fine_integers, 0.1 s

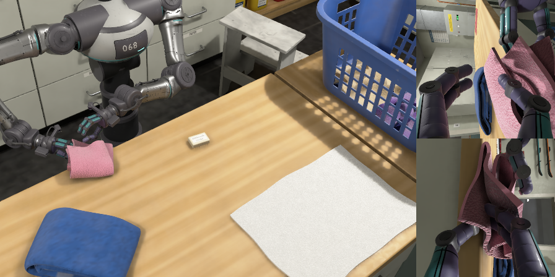R 270 -286 8, 79 60 -13, 11 8 99, 0, tips 0 -5 96, 8 3 98, -8 5 98. L 273 -255 64, 24 -96 -15, -4 15 -99, 24, tips 0 18 96, 8 -18 97, -8 -17 97. Camera 1234 -649 1076, -53 46 -71, 61 79 5
26986,-28593,850,8930,17965,15704,0,0,-536,9646,760,325,9782,-760,491,9776,27345,-25455,6363,-2755,22537,-19348,2377,0,1765,9621,760,-1763,9653,-760,-1722,9650

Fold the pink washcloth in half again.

26989,-28601,818,8949,17973,15701,0,0,1260,8577,760,-1164,8962,-760,-1030,8961,27303,-25249,6494,-2758,22537,-19349,2348,0,1831,9571,760,-1735,9647,-760,-1756,9654
